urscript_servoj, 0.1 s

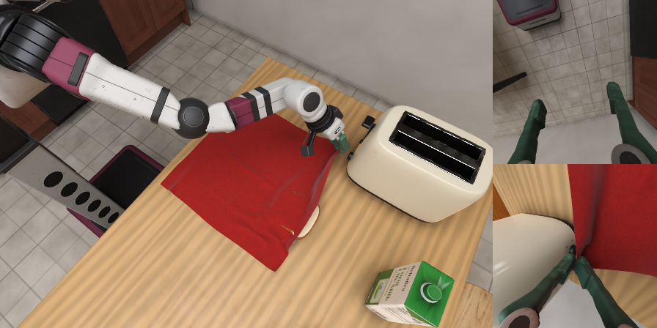R joints 19 59 53 28 -60 -3, 406 -739 80, 25 -57 -78, 33 81 -48, 2. L joints 53 7 64 12 -115 14, 562 212 86, 0 0 -100, 0 100 0, 100. Torso joints 680. Camera -46 -757 730, 36 27 -89, 58 -82 -1
servoj([0.3339, 1.0347, 0.9264, 0.4895, -1.0471, -0.0469]) # right
rq_move(251) # right
servoj([0.9335, 0.1199, 1.1216, 0.2097, -2.0107, 0.2372]) # left
rq_move(0) # left
set_torso([0.680])

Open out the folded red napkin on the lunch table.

servoj([0.3355, 0.9864, 0.8960, 0.4177, -1.0038, -0.0208]) # right
rq_move(255) # right
